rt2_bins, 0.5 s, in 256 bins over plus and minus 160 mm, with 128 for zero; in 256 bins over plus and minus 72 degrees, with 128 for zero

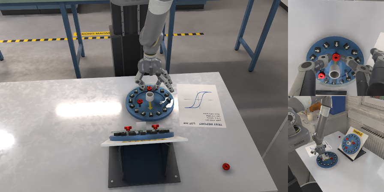R 285 33 799, 0 -1 -100, 15 99 -1, 21, tips 0 -23 176, 30 108 168, 0 21 178, -30 108 170. Base. Camera 1176 -184 1600, -71 15 -69, 20 98 1

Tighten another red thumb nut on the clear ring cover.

0 128 128 128 128 128 74 245 128 126 129 128 121 132 128 131 129 128 122 131 128 128 128
